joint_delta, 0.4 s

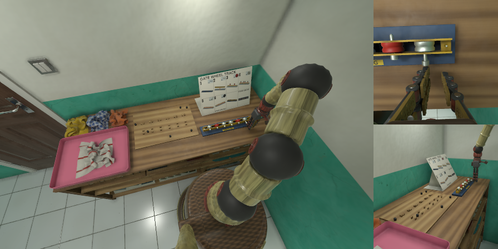R joints 46 26 38 83 0 34 -46, 438 -414 48, 0 0 -100, 0 -100 0, 23. Torso joints 255. Base. Camera 43 169 932, 50 -13 -85, -25 -97 0

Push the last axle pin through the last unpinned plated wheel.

R496505497493499505505500 B500500500
